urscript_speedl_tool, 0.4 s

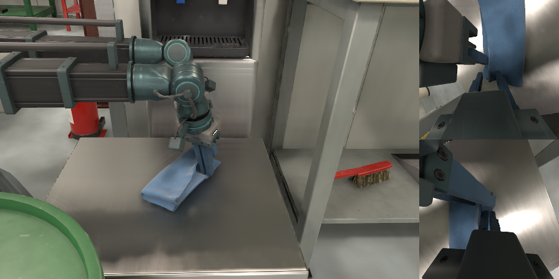R 8 459 620, 18 97 17, 85 -6 -52, 4. L 7 436 659, 30 87 -38, -79 46 41, 30. Camera 909, 2 52 85, 100 -3 0

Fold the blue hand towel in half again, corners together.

speedl(in_tool([0.000, 0.000, 0.000, 0.00, 0.00, 0.00]), a=5) # right
rq_move(233) # right
speedl(in_tool([-0.002, -0.016, 0.008, 0.00, 0.00, 0.00]), a=5) # left
rq_move(159) # left
